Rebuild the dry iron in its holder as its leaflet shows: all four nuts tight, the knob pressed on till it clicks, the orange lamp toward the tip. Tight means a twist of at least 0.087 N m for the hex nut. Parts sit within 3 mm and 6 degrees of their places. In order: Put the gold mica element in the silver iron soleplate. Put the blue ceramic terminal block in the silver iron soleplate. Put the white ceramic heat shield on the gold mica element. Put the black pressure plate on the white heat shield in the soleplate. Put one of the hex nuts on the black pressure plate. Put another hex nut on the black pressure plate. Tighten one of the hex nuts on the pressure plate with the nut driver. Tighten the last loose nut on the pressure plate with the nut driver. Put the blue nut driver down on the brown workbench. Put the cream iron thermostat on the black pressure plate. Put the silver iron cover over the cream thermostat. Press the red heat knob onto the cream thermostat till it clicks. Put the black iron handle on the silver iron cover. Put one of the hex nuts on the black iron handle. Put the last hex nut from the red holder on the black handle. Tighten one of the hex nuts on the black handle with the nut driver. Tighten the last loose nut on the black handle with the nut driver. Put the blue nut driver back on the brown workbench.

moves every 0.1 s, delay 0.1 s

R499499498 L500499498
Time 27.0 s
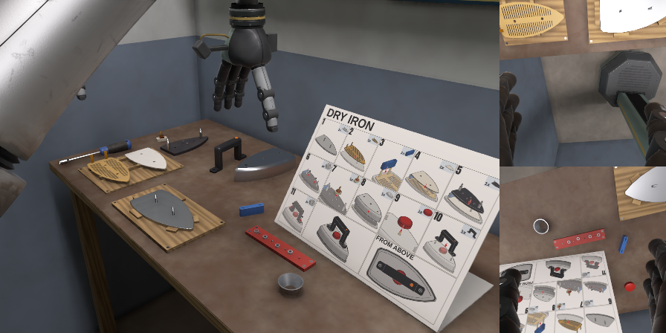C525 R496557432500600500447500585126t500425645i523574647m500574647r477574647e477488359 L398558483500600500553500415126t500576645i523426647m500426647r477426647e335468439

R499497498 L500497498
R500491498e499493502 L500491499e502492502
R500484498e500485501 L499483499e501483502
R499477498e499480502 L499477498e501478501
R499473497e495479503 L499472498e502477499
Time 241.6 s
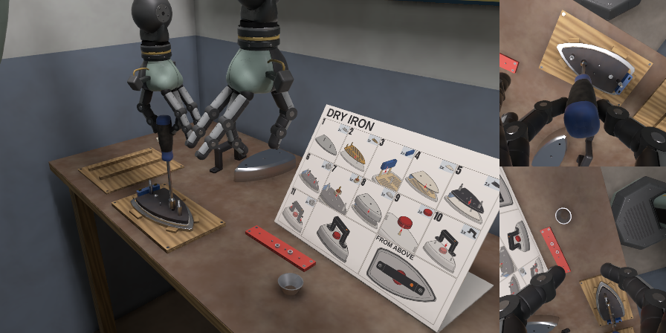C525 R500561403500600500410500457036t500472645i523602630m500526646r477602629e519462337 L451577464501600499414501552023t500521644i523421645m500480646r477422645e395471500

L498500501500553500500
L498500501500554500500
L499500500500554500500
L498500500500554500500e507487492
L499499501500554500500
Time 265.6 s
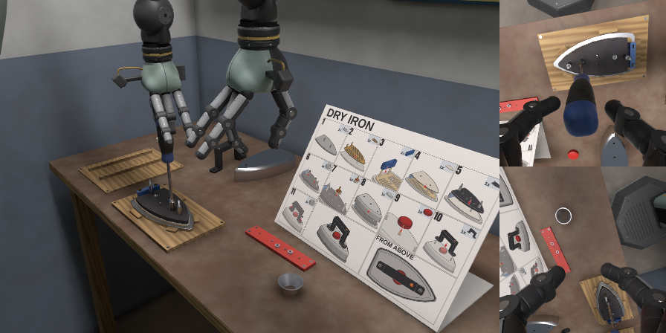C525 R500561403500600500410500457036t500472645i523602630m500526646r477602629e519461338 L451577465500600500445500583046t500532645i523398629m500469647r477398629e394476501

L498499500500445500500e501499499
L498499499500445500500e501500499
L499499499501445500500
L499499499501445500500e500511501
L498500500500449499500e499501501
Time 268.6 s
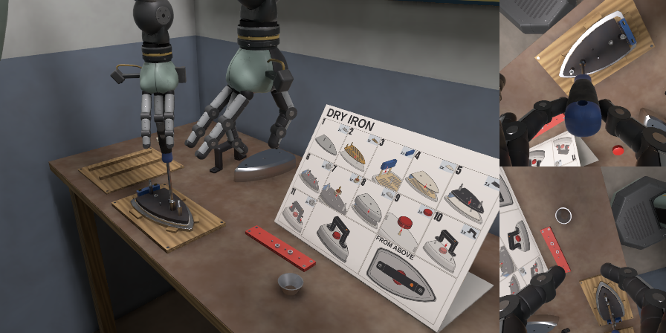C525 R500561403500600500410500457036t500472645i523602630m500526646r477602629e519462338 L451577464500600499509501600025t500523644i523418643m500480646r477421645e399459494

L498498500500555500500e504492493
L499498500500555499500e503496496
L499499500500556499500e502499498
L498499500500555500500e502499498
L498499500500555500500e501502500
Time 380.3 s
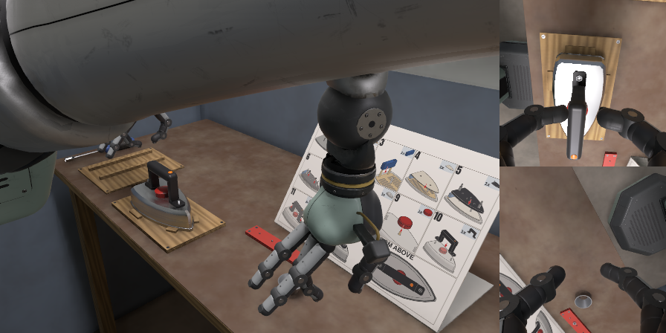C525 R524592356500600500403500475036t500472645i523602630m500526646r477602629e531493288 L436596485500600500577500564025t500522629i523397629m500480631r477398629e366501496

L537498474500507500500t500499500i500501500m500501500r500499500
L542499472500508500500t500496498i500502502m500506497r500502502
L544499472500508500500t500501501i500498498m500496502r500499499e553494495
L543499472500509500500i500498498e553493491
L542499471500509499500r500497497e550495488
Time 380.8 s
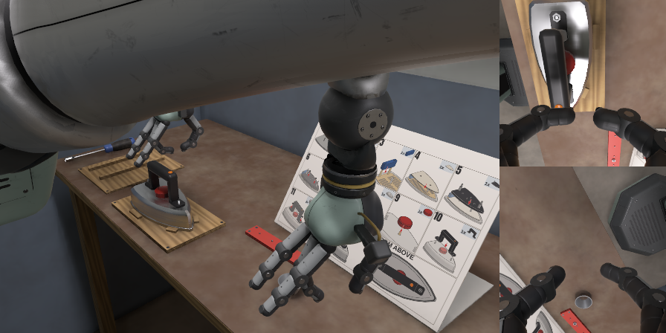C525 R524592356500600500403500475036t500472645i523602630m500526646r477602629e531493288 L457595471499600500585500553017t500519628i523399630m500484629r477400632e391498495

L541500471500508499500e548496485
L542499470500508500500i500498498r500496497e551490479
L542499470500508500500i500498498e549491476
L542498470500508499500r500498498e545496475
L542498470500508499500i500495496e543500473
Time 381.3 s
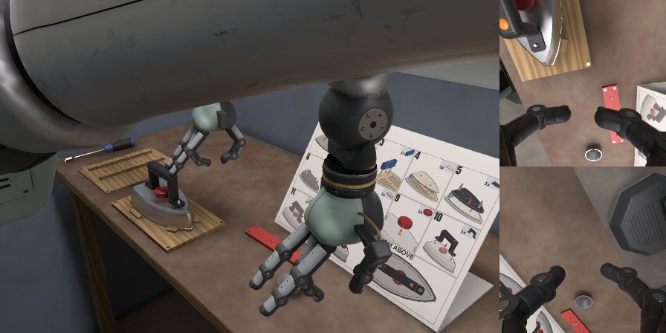C525 R524592356500600500403500475036t500472645i523602630m500526646r477602629e531493288 L481595454499600500592501539022t500520629i523403634m500481630r477398629e418494485

L542498471500509499500e542501470
L543499470500509499500
L543499471500508499500
L543499472500509499500i500498498
L540502475500509499500
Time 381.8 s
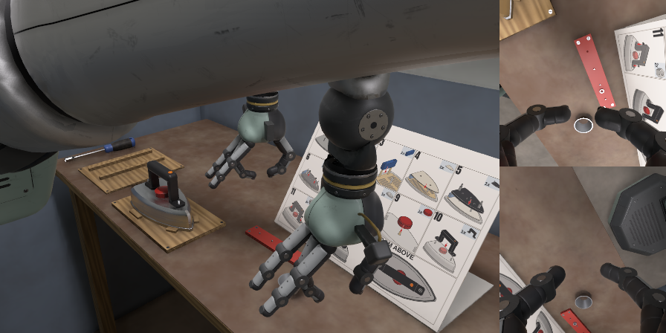C525 R524592356500600500403500475036t500472645i523602630m500526646r477602629e531493288 L505595438500600500597500524022t500521629i523399630m500481630r477398629e440494468

L529518481500506500500
L517535487i500498498
L507544494500501499500
L500543499i500497497
L497535501
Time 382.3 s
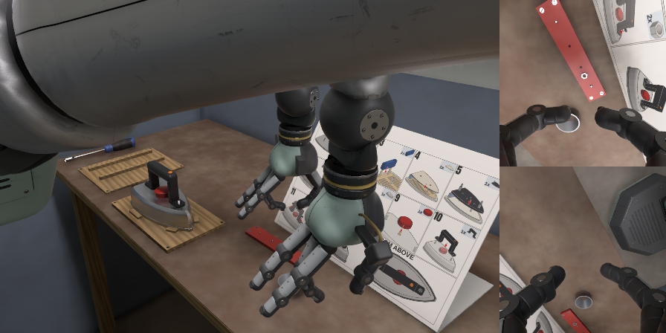C525 R524592356500600500403500475036t500472645i523602630m500526646r477602629e531493288 L517610429499600500599501516022t500521629i523400631m500481630r477398629e453505452

L498523499
L498511499
hold
hold
hold
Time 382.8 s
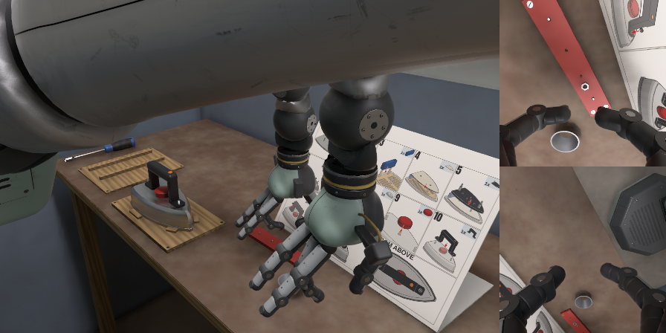C525 R524592356500600500403500475036t500472645i523602630m500526646r477602629e531493288 L517619429500600500599500516022t500521629i523399631m500481630r477398629e454512452

hold
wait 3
L498499501
hold
hold
hold
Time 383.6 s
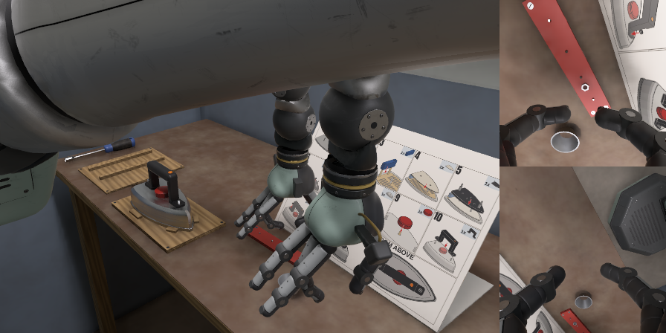C525 R524592356500600500403500475036t500472645i523602630m500526646r477602629e531493288 L516619430500600500599500516022t500521629i523399631m500481630r477398629e454512452

L500509499500499500500
L501519498500498500500
L501524499500498499500
L500523500
L499519500
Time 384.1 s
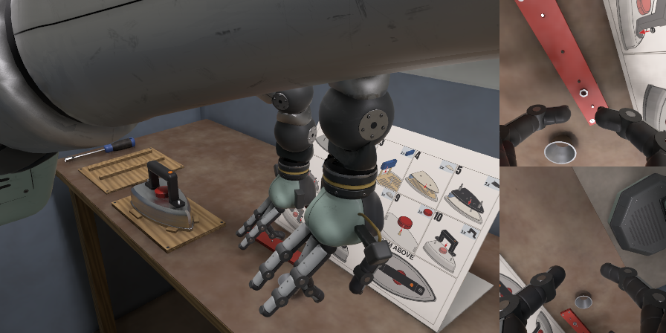C525 R524592356500600500403500475036t500472645i523602630m500526646r477602629e531493288 L517626429500600500598500518022t500521629i523399631m500481630r477398629e455517450

L499515500
L498510500
L498507500
L499503500
hold
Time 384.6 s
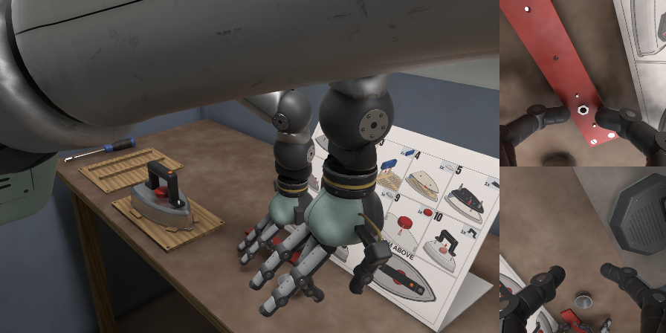C525 R524592356500600500403500475036t500472645i523602630m500526646r477602629e531493288 L517634429500600500598500518022t500521629i523399631m500481630r477398629e456523448

L498499500
Lt500498500i500498498m500501500
Lt500495500m500505500
hold
Lt500496500m500505500
Lt500497500m500505500
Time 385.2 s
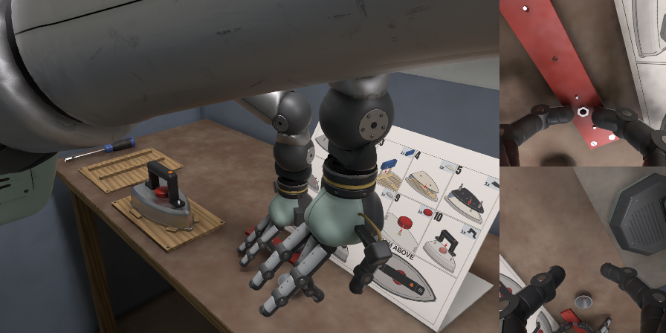C525 R524592356500600500403500475036t500472645i523602630m500526646r477602629e531493288 L517635429501600500598499518014t500517629i523400632m500485630r477398629e456523448

Lt500497500m500505500
Lt500497500m500505500
Lt500496500m500505500
Lt500496500m500505500
Lt500499499m500502499
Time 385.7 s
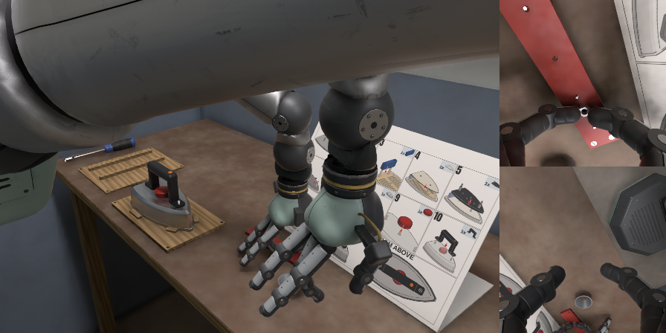C525 R524592356500600500403500475036t500472645i523602630m500526646r477602629e531493288 L517634429501600500598499518005t500514630i523400632m500491631r477398629e456523448

Lt500498497i500501500m500505496r500505505
Li500504503r500506505
Lt500496498i500505504m500506497r500506505
Li500503502r500506505
Lt500496499i500501501r500506505
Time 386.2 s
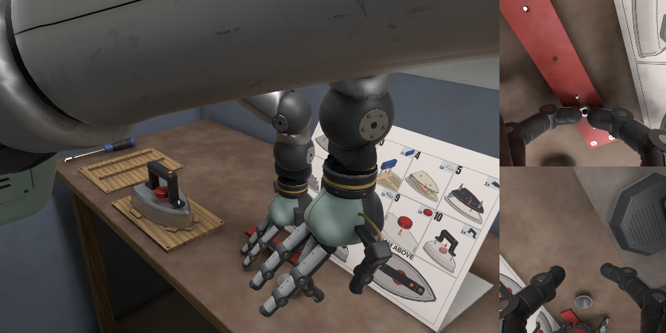C525 R524592356500600500403500475036t500472645i523602630m500526646r477602629e531493288 L517634429501600500598499518004t500513629i523407638m500491630r477403634e456523448

Lr500507505
Li500499499r500503502
hold
Lr500502501
Li500502501
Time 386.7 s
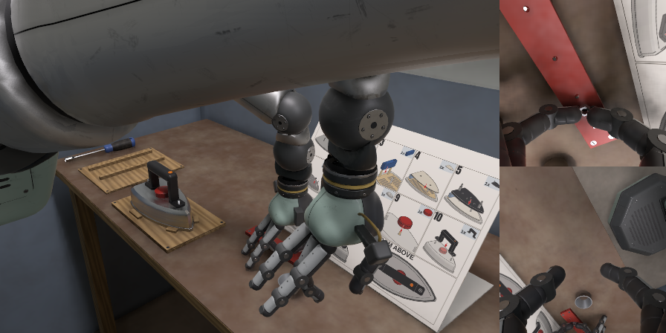C525 R524592356500600500403500475036t500472645i523602630m500526646r477602629e531493288 L517634429501600500598499518004t500513629i523409638m500491630r477409639e456523448

Li500504502r500503502
Li500504503r500503502
Li500504503
hold
Li500499499
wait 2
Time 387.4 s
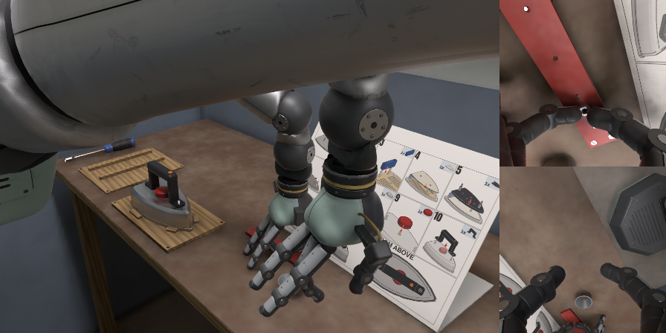C525 R524592356500600500403500475036t500472645i523602630m500526646r477602629e531493288 L517634429500600500598500518004t500513629i523412641m500491631r477413641e456523448

L498496500i500501501r500501500
L498493500i500503501
L498491501i500502501r500501500
L498490500i500499499r500503501
Li500502501r500504502
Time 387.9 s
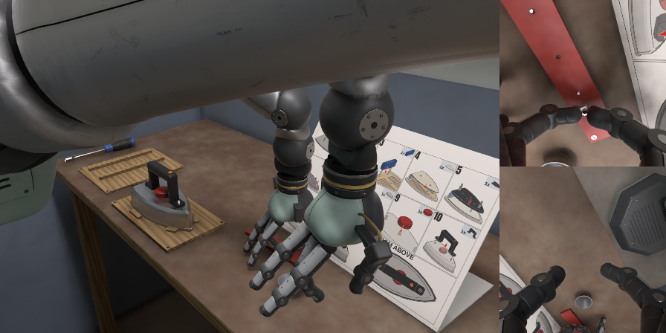C525 R524592356500600500403500475036t500472645i523602630m500526646r477602629e531493288 L517632429501600500598499518004t500513629i523414641m500492631r477414641e455521449

L498498500
hold
hold
L499488500i500502501
L498475500500499500500
L492464503500498500500
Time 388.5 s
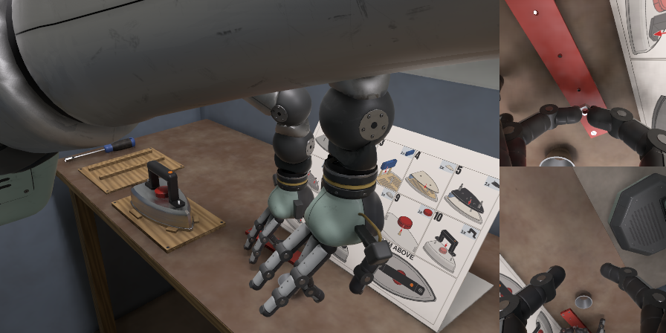C525 R524592356500600500403500475036t500472645i523602630m500526646r477602629e531493288 L517629429500600500598500518004t500513629i523416642m500492631r477418643e455519450

L485461505499494500500
L483472507500477500500
L483488506500460501500
L479496507499454501500
L474498509500453500500e483504522
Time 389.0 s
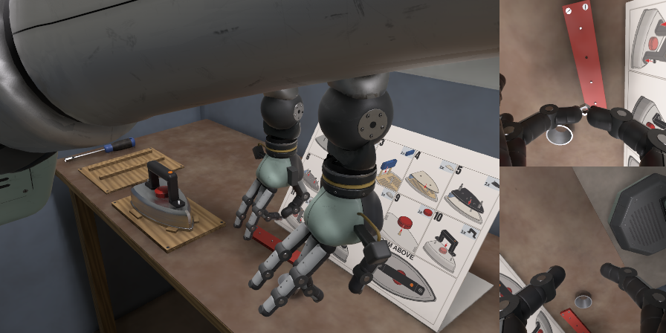C525 R524592356500600500403500475036t500472645i523602630m500526646r477602629e531493288 L511614432501600500587499550004t500513630i523417643m500492631r477418643e449512460

L471498510500452500500e482498522
L471497510500452500500e482496521
L471497511500452500500e481496520
L470498511500451501500e481498519
L470497511499452501500e479496519
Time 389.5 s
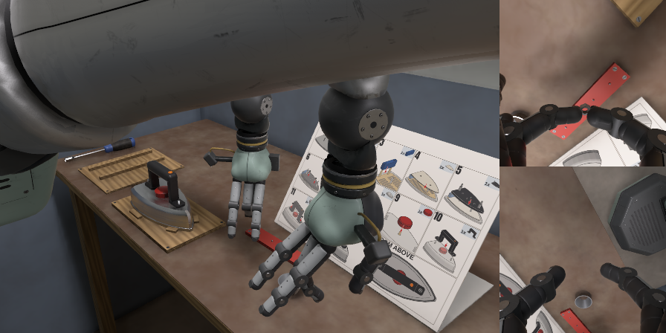C525 R524592356500600500403500475036t500472645i523602630m500526646r477602629e531493288 L497613437501600501514499599004t500513630i523417643m500492631r477418643e439511473

L470497511500453500500e479499517
L470498511500452500500e479495516
L470497511500452500500e478494516
L470496511500452500500e475501517
L470498511499452501500e474508516
